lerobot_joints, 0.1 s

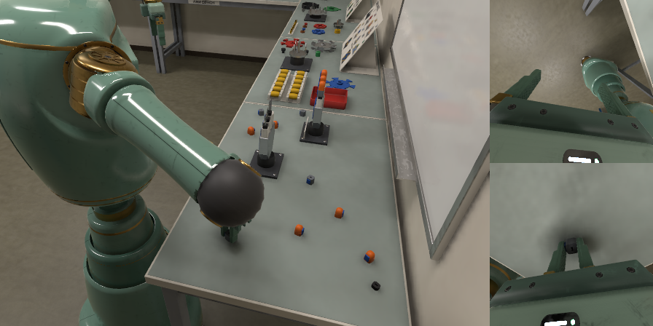R joints 76 70 -122 131 -151 69 33, 256 -297 17, 0 2 -100, 39 -92 -2, 21. L joints -33 80 58 128 151 -142 87, 292 437 304, 0 0 -100, 0 -100 0, 110. Torso joints 367. Base. Camera 45 -850 711, 33 72 -61, 91 -42 0
{"right_j1.pos": 75.9, "right_j2.pos": 69.7, "right_j3.pos": -121.8, "right_j4.pos": 130.6, "right_j5.pos": -151.3, "right_j6.pos": 69.1, "right_j7.pos": 33.0, "right_grip.pos": 19, "left_j1.pos": -33.4, "left_j2.pos": 79.6, "left_j3.pos": 58.4, "left_j4.pos": 128.3, "left_j5.pos": 151.0, "left_j6.pos": -142.0, "left_j7.pos": 86.8, "left_grip.pos": 100, "t1.pos": 366.9, "forward.pos": 0.0, "left.pos": 0.0, "turn_left.pos": 0.0}

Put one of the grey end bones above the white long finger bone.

{"right_j1.pos": 80.2, "right_j2.pos": 70.5, "right_j3.pos": -120.0, "right_j4.pos": 133.5, "right_j5.pos": -147.7, "right_j6.pos": 74.1, "right_j7.pos": 29.5, "right_grip.pos": 0, "left_j1.pos": -33.4, "left_j2.pos": 79.6, "left_j3.pos": 58.3, "left_j4.pos": 128.2, "left_j5.pos": 150.9, "left_j6.pos": -141.9, "left_j7.pos": 86.6, "left_grip.pos": 100, "t1.pos": 367.0, "forward.pos": 0.0, "left.pos": 0.0, "turn_left.pos": 0.0}
